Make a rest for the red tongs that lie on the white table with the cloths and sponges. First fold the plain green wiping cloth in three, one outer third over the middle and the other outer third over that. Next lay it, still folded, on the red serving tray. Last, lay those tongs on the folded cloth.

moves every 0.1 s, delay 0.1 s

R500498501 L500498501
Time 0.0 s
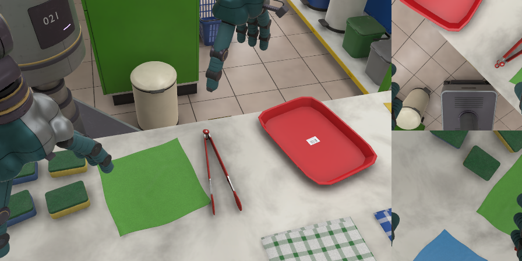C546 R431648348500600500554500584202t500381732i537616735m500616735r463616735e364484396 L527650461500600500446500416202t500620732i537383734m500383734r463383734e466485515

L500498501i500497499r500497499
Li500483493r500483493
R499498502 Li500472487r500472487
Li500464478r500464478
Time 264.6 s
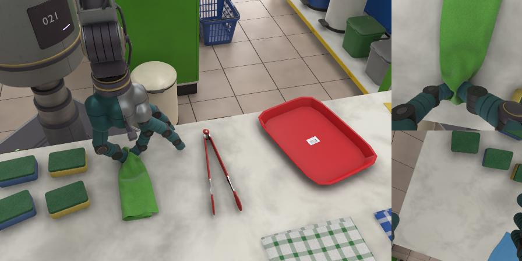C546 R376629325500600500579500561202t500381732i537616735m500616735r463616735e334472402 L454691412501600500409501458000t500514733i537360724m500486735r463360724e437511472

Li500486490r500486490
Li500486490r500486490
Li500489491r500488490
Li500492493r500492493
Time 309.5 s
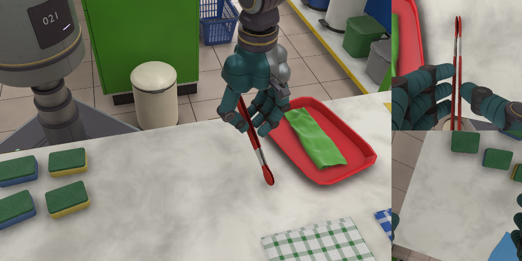C546 R376629325500600500579500561202t500381732i537616735m500616735r463616735e334471402 L538669419503600498409502459011t500520730i537485733m500481734r463483733e473523494

L550499519499504499500t500495499
L548499519499503499500i500501500r500503499
L545500518499503498500t500494499r500503499
L545500518498503497500i500501500m500508497r500504499
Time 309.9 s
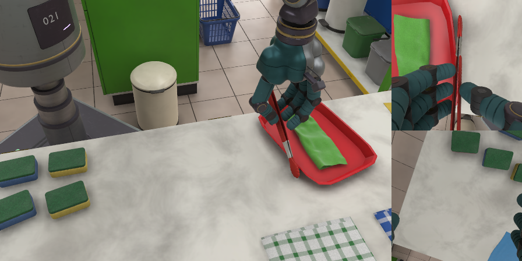C546 R376629325500600500579500561202t500381732i537616735m500616735r463616735e334471402 L558669426502600498407501464009t500519730i537486733m500482734r463484733e481538500

L547501519497504495500i500502500
L543507518496503493500t500494498r500505499
L533516515496502492500t500493498r500507498
L519522510497501493500t500494498m500504499r500508497
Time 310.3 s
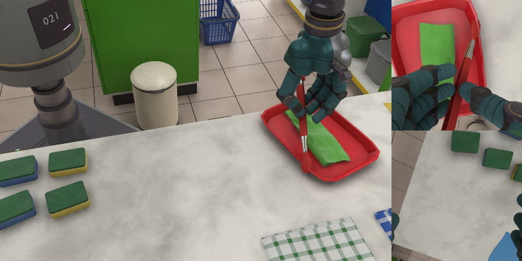C546 R376629325500600500579500561202t500381732i537616735m500616735r463616735e334471402 L577670433505600495405504469005t500519730i537488733m500485733r463482734e486555504

L508523505
L501517501t500496499m500503500r500511495
Lr500509496
L498499501500499497500t500496499r500501500
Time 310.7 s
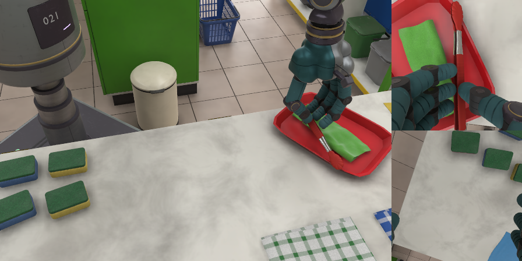C546 R376629325500600500579500561202t500381732i537616735m500616735r463616735e334472402 L582679435510599492405507470000t500516729i537488733m500488733r463489732e487560506

Lt500497499
L498498503500500499500t500499500m500499500r500497502
Lt500501501i500500501m500499501r500497502
Lt500502501i500499501
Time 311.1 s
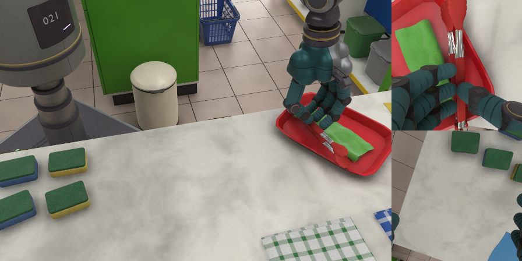C546 R376629325500600500579500561202t500381732i537616735m500616735r463616735e334471402 L582679434513599492405509469000t500515729i537487733m500488733r463488733e487555506

Lm500499501
L497498502t500502501i500498500m500497500r500498500
L495498501
L493498501500500501500t500503501m500498500r500498500
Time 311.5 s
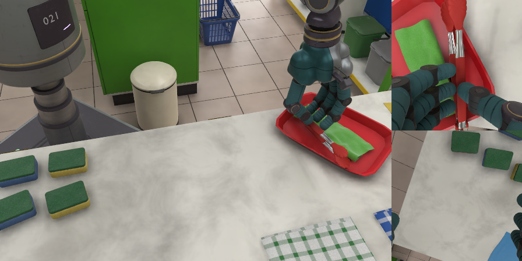C546 R376629325500600500579500561202t500381732i537616735m500616735r463616735e334471402 L582679434512599492405509469002t500516730i537486734m500486734r463486734e487556506

L492499500t500504502i500498501m500498501r500498501
L492500500501500502500m500499501
L492501500t500503502
L492500500501500502500
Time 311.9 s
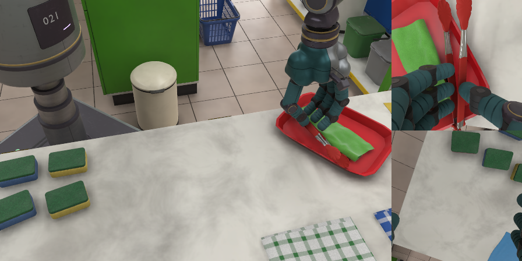C546 R376629325500600500579500561202t500381732i537616735m500616735r463616735e334471402 L580679434511599492405508470007t500519731i537484734m500483734r463484735e487555505

L491499500
L491498501501500501500
L493496501
L494492501501500501500
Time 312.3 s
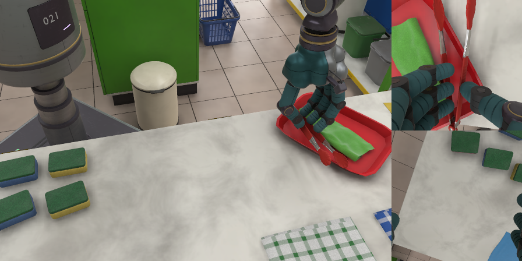C546 R376629325500600500579500561202t500381732i537616735m500616735r463616735e334471402 L577680433509599494405507470009t500521733i537484735m500483735r463483735e486556504

L496484501t500499500
L498477502500500501500t500499499
L500470504500500501500
L501469505
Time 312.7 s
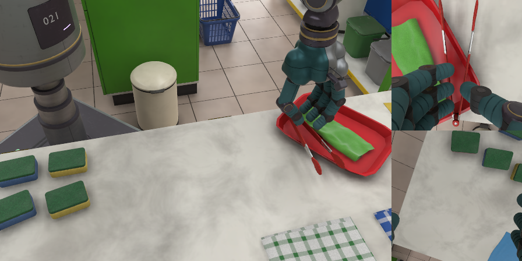C546 R376629325500600500579500561202t500381732i537616735m500616735r463616735e334471402 L576675432508600495405506470009t500520733i537484735m500483735r463483735e486553504

L502471505
L501477505
L500486505
hold
